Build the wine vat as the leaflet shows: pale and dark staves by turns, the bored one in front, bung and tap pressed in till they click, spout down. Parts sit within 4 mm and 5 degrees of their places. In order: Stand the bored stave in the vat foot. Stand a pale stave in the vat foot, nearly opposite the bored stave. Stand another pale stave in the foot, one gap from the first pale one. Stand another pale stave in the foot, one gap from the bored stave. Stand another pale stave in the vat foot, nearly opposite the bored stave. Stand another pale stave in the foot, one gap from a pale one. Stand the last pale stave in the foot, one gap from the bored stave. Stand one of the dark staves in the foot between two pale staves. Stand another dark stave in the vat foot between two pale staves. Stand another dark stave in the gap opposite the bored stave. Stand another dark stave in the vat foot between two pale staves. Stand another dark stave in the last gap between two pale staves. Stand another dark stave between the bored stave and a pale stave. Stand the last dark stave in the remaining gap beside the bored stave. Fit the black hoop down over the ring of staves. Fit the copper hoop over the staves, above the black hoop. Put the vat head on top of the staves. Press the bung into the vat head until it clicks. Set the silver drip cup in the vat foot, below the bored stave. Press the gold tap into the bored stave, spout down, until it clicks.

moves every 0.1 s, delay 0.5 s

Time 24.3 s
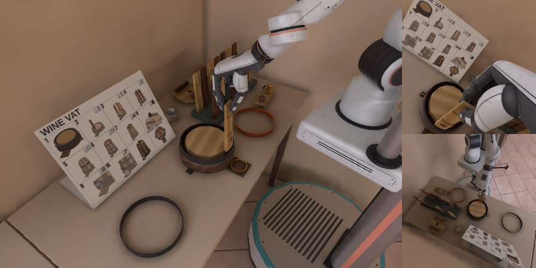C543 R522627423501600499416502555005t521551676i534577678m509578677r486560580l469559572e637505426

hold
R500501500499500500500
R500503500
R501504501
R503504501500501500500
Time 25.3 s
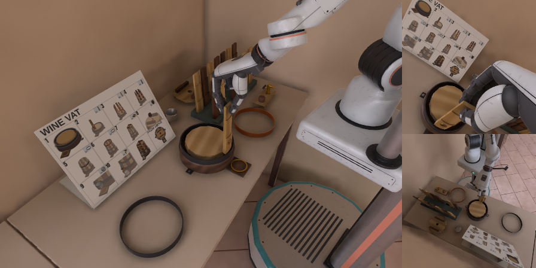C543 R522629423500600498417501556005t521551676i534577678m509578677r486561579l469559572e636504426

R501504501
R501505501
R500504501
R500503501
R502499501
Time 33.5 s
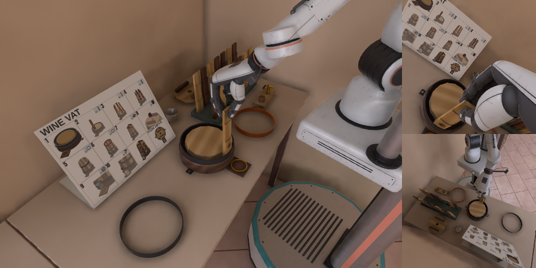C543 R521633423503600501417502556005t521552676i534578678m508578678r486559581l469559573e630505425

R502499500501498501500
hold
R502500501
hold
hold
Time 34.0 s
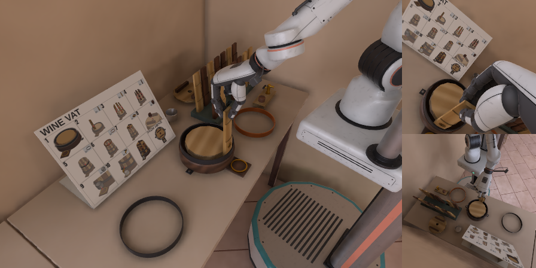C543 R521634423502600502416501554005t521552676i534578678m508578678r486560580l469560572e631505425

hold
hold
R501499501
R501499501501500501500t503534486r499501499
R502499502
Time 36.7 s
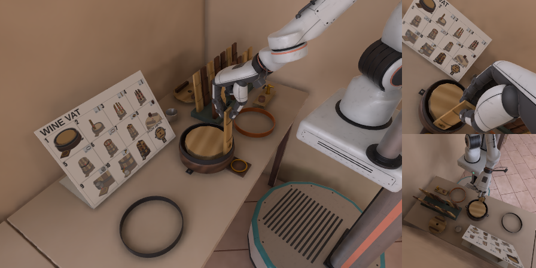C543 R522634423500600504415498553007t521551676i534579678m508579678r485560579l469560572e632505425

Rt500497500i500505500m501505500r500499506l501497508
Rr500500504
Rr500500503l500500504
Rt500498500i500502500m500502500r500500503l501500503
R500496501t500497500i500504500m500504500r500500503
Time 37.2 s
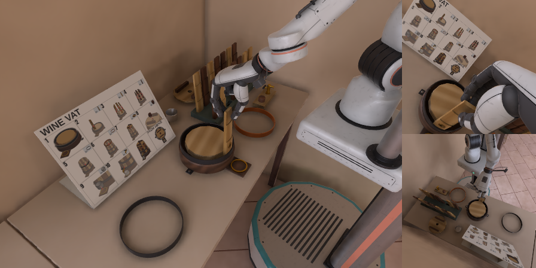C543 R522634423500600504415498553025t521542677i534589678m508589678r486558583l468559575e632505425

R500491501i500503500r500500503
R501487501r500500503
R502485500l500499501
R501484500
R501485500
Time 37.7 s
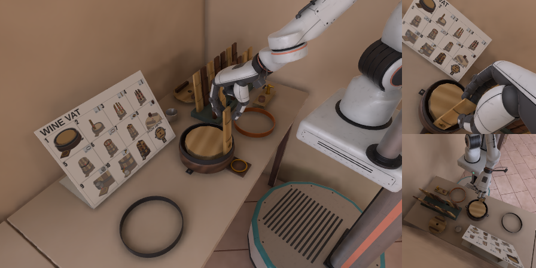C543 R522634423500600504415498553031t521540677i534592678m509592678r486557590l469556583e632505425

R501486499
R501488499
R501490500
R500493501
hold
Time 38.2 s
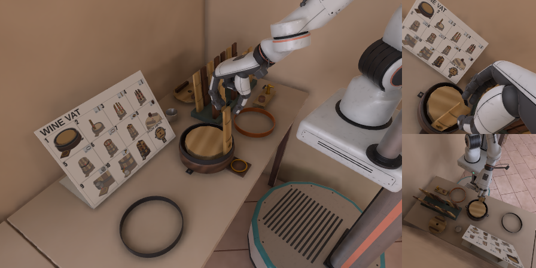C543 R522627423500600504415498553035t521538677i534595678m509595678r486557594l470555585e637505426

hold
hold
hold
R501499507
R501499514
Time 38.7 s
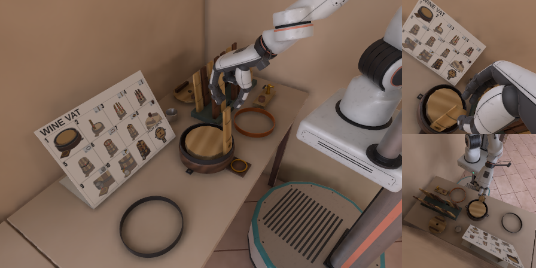C543 R522622422500600504415498553035t521538677i534595678m509595678r486557594l469555585e640505427

R501499521
R500500526t500499500i500501500
R500501532500500500500
R500501537
R500500540500501499500
R500500542t501499500m500501500
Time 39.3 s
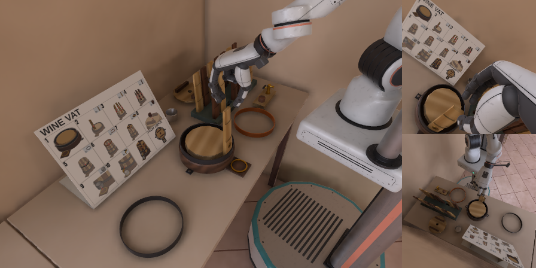C543 R522622425500600504415498553035t521538677i534595678m509595678r486557594l469555585e641505427

R500501541500501500500
R500502540500501500500
R500500540
R501499539500500500500i500501500
R502500539
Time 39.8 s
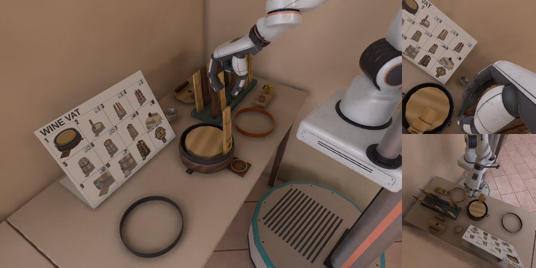C543 R521622443502600503415500553037t521538677i534596678m509595678r486557594l469555585e641505426

R500500540501501500500
R499501541501501499500
R499500541t500499500m500501500
R499501541500501499500
R500503540
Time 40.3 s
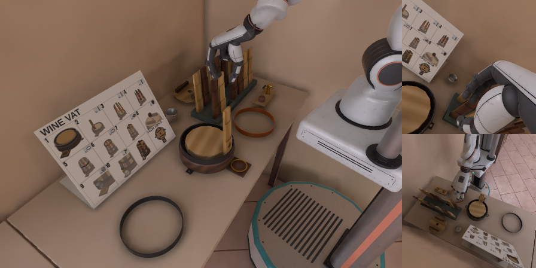C543 R521623464503600501415502553038t522537677i534596678m509596678r486557594l469555585e636504426

R500512535
R500521527t500501500m500499500
R501527514i500499500
R502528503i500499500
R503526498t500501500m500499500
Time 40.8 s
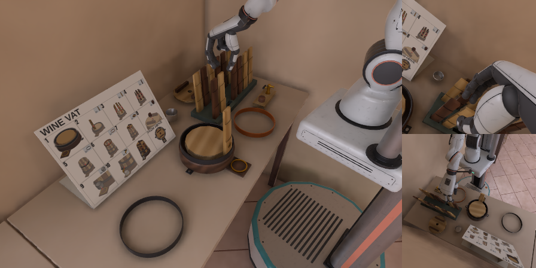C543 R520624486505600500416504554039t521536677i534597678m509597678r486557594l469555585e626505431

R503522498i500499500
R502516499
R502511499
R502505499500500500500
hold
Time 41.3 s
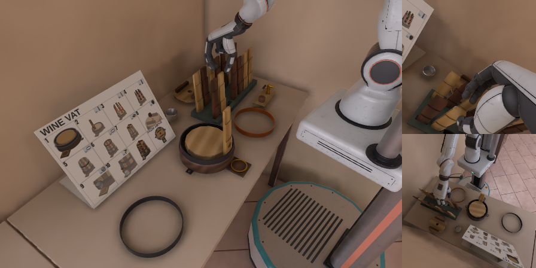C543 R520635497505600500416504554038t522537677i534596678m509596678r486557594l469555585e616507439

hold
hold
hold
hold
R502499499
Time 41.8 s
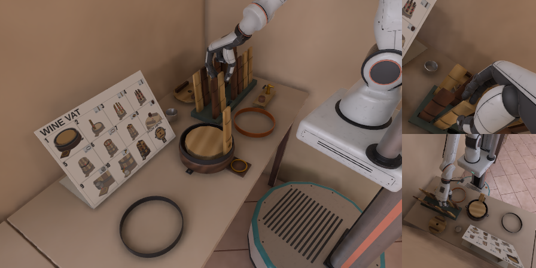C543 R520644497505600500416504554037t522538677i534595678m509596678r486557594l469555585e612509442

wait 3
Rt500505500i500495500m500494500
hold
Rt500505500i500495500m500494500
Rt500504500i500495500m500494500
Rt500504500i500495500m500494500
Rt499504500i500495500m500494500
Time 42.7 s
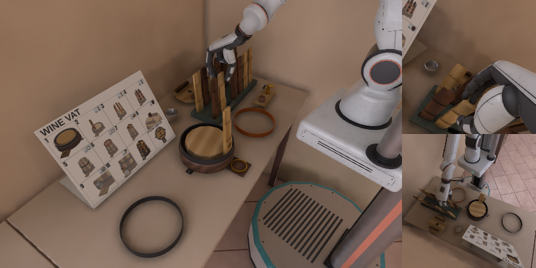C543 R520644496505600500416504554036t522538677i534595678m509596678r486557594l469555585e613509441

Rt499504500i500495500m500494500
Rt500504500i500495500m500494500
Rt500505500i500494500m500494500
Rt500505500i500494500m500494499
Rt500499500i500494500m500499499
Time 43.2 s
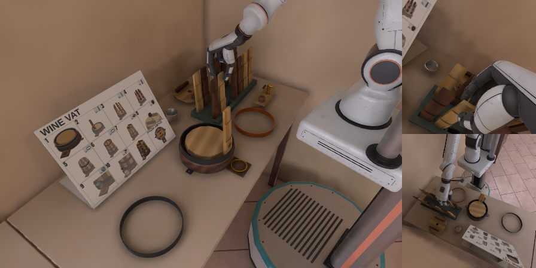C543 R520644496505600500416504554019t522545677i534586678m509585678r486557594l469555585e613509441

Rt501508498i499497499m500495498l501500499
Rt502522493i498492496m499490495r500500497l501501497
R501500500t504535486i497487493m498484492r500500496l501501496
Rt504537484i496484493m498483491r500500496l501501496
R500497500i496483493m499482491r500500496l501501496
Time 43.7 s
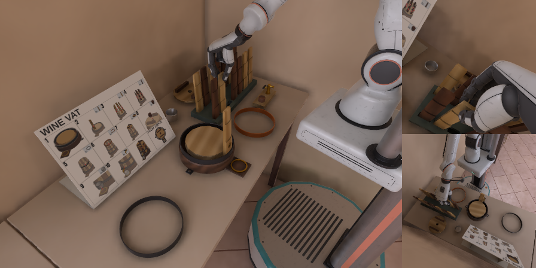C543 R520644496505600500416504554008t521549677i534579679m509578679r486557594l469555585e613509441

R500493500r500500496
R499487501t504535485r500501496l500501497
R499482501r500501496l500501497
R501478499500501500500
R505476496500503500500r500501496l500501497
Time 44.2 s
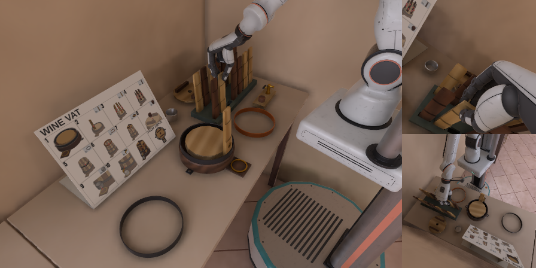C543 R520644496505600500416504554005t521552676i533578678m508577678r486557589l470556580e613509442

R513474491500507500500
R522474484499511500500r499501497l500501497
R523477480499513500500
R517482478500515499500r499502498
R509488479500515498500
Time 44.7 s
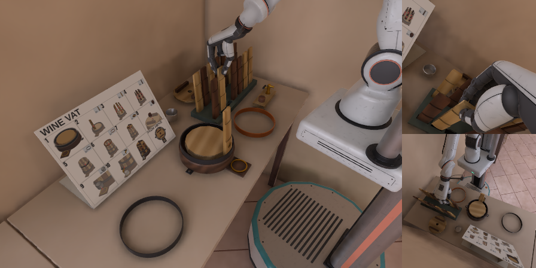C543 R520636496505600500417504555005t522552676i534578678m510577678r486558584l470558576e616507439

R503492480500516498500
R497495480500516499500
R492497480500516499500
R490499480500515499500
R489501479500515499500
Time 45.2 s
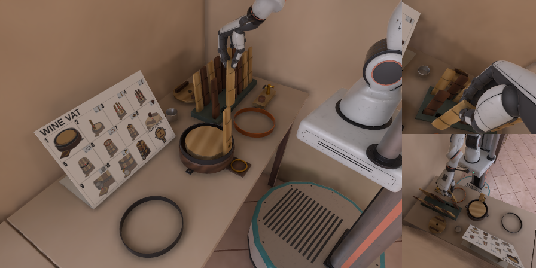C543 R529624487504600499432503573005t522552676i534578678m511577678r486560580l469559572e632505428

R489501480499515499500
R490501481499516500500
R490500481499516500500
R491501481499515499500
R490500480500515499500
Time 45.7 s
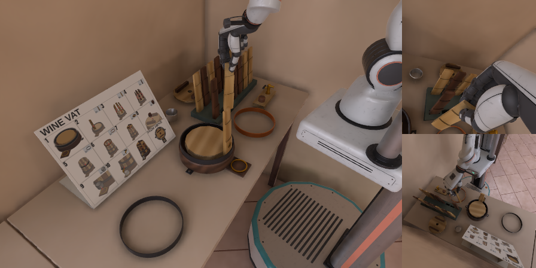C543 R526622477504600499456503590005t522552676i534578678m511577678r485560580l469559572e632505427

R489500479500515499500
R489499479499515500500
R490499481499515500500
R491498482499516500500
R490498481499516499500
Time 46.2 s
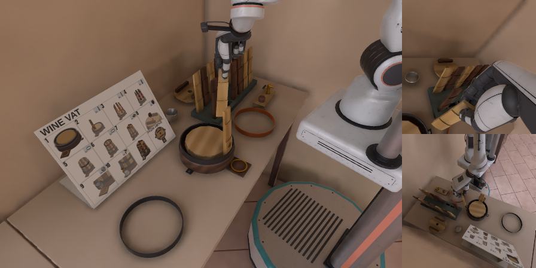C543 R521622467503600498485503599005t522552676i534578678m511577678r485560580l469559572e621506428

R490499481499515499500
R490500483499515500500
R491501486499515500500m497481490r500501499
R491500488499516500500
R492500490499516500500
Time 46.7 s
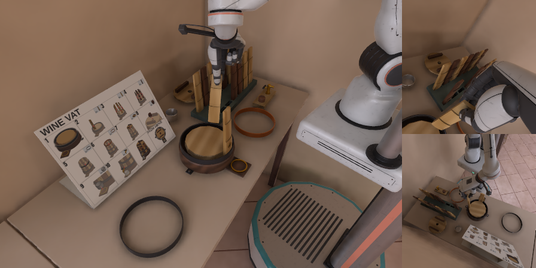C543 R515621457502600498516502599005t522552676i534578678m511577678r485560580l469559572e608509426

R493500491499515500500
R493501491500515500500
R493501492500515500500
R493501492499515500500
R493500494499516500500
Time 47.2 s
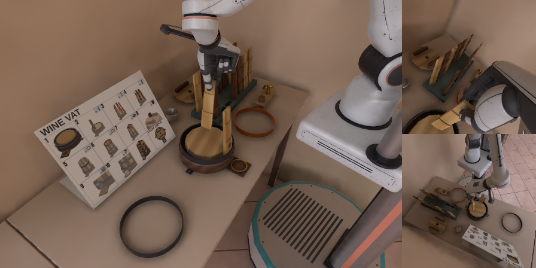C543 R510622448501600497544502590005t522552676i533578678m511577678r486561579l469559572e595514423

R493499495499516500500
R493498495499515500500
R493498496500515501500
R493499496500516501500
R494501495499515500500
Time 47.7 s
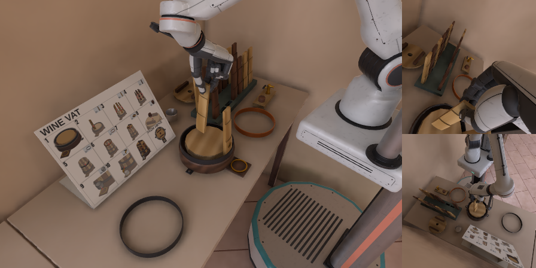C543 R506622444501600497569502573005t522552676i533578678m511577678r486561579l469559572e585520423

R494501496499515500500
R494500497500515500500
R495500497500516501500
R495500497499516501500
R494499496499515501500
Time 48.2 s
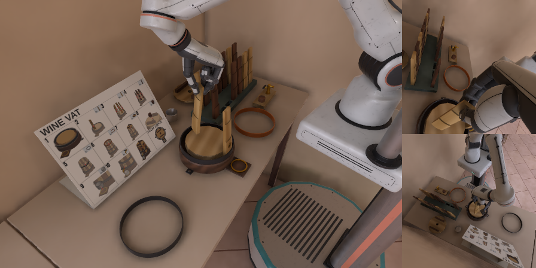C543 R502622441500600497587502549005t522552676i533578678m511577678r486561579l469559572e576527424

R493498497500515500500
R493499497500515500500
R493501498499514501500
R493501497499513501500
R493502498499511501500t504535486i497484494
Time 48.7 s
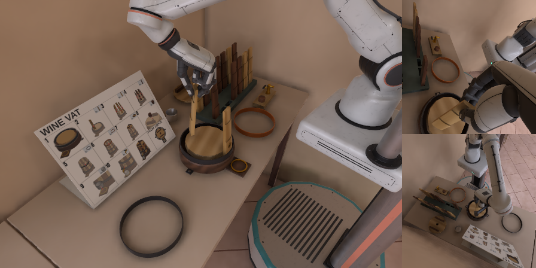C543 R498623439499600497598502521005t522552676i533578678m511577678r486561579l469559572e569534426

R492504500500508501500
R492505501500505500500
R492505501
R495504501
hold
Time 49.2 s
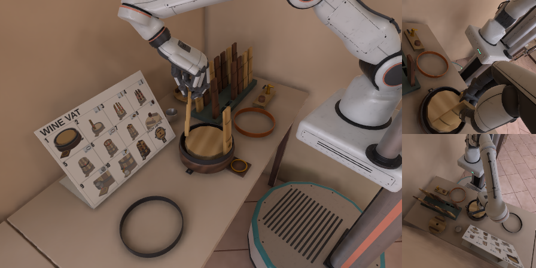C543 R494623437498600497600502494005t522552676i534578678m511577678r486561579l469559572e563541429

hold
R501498500500500501500
hold
hold
R502499499
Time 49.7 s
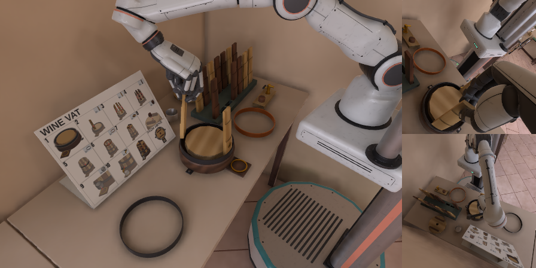C543 R490626437499600497599501487005t522552676i534578678m511577678r486561579l469559572e559548430

R503500499500498500500
R504501498500497500500
R503501497499497500500
R503502497499497500500
R502503498
R502503499
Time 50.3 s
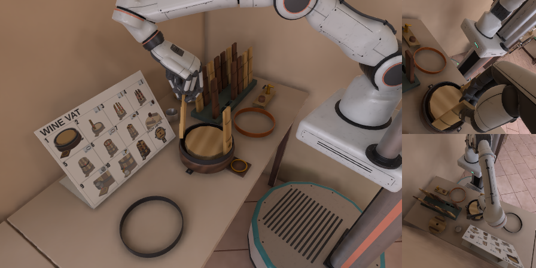C543 R489626437498600497599502487005t522552676i534578678m511577678r486561579l469559572e559548430

R502503500
R502504500
R501504500
R501504499
R502504499
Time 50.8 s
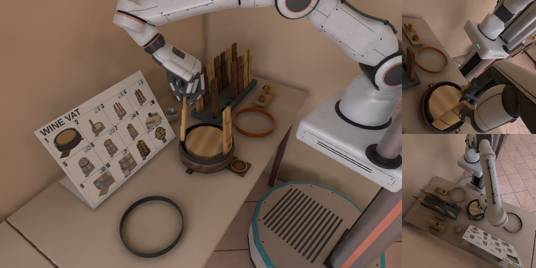C543 R490628436498600496600501492005t522552676i534578678m511577678r486561579l469559572e559548429

R502504500
R502503500
R502503500
R501502500
hold
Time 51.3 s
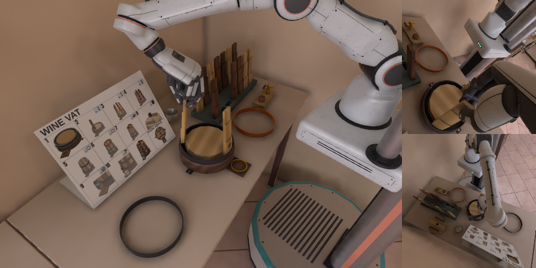C543 R490631435499600496600501492005t522552677i534578678m511577678r486561579l469559572e558548429

hold
hold
hold
hold
R502500501500499501500
